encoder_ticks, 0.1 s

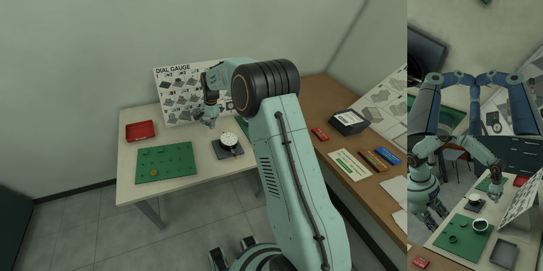R joints 1 41 74 0 56 0, 585 -8 50, -1 0 -100, 100 -2 -1, 4, tips 0 -10 132, 9 5 132, -9 5 132. Torso joints 255. Base. Head -17 50. Camera 48 188 649, 62 -19 -77, -29 -96 0
2057,2510,2895,2050,2690,2048,4,0,-10,132,9,5,132,-9,5,132,255,0,0,2048,1854,2616

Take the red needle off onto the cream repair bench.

2058,2539,2907,2052,2645,2046,0,0,-2,126,-2,-3,122,3,-3,122,255,0,0,2048,1854,2616
